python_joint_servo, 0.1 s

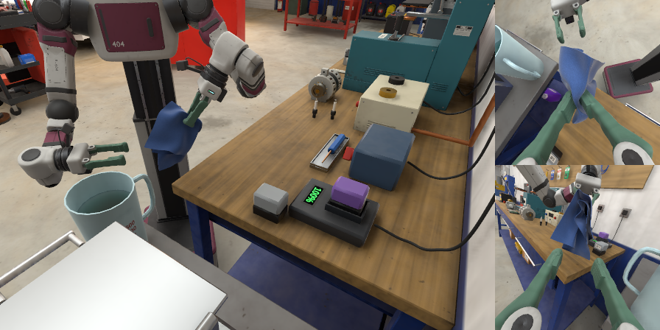R joints 17 10 59 -80 90 -105, 420 -51 1008, 0 100 0, 100 0 0, 50. L joints 30 32 102 -108 109 -54, 418 145 1091, 7 -56 -82, -100 -4 -5, 3. Torso joints 865. Camera 1132 157 1453, -79 16 -59, 20 98 0
right.servo_j([0.293, 0.167, 1.028, -1.394, 1.577, -1.827])
right.gripper.move(0.050)
left.servo_j([0.529, 0.553, 1.777, -1.887, 1.899, -0.944])
left.gripper.move(0.003)
torso.move(0.865)

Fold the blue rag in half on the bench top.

left.gripper.move(0.001)
